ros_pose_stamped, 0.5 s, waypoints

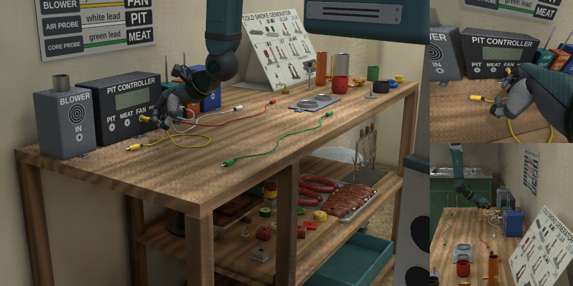R 570 245 848, 15 53 -84, 97 -22 4, 14, tips 18 26 106, 17 68 108, 7 43 74. Base. Camera -511 832 1192, 78 -55 -30, -58 -81 -2
pose: {position: {x: 0.5698, y: 0.2446, z: 0.8476}, orientation: {x: -0.745, y: -0.602, z: -0.235, w: 0.163}}
gripper: {position: 0.0142}
thumb: {thumb_x: 0.0175, thumb_y: 0.0262, thumb_z: 0.1065}
index: {index_x: 0.0173, index_y: 0.0675, index_z: 0.1076}
middle: {middle_x: 0.0066, middle_y: 0.0434, middle_z: 0.0739}
base: {forward: 0.0000, left: 0.0000, turn_left: 0.000}

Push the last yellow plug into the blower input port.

pose: {position: {x: 0.5744, y: 0.2953, z: 0.8168}, orientation: {x: -0.723, y: -0.624, z: -0.236, w: 0.176}}
thumb: {thumb_x: 0.0175, thumb_y: 0.0263, thumb_z: 0.1066}
index: {index_x: 0.0172, index_y: 0.0678, index_z: 0.1076}
middle: {middle_x: 0.0066, middle_y: 0.0434, middle_z: 0.0734}
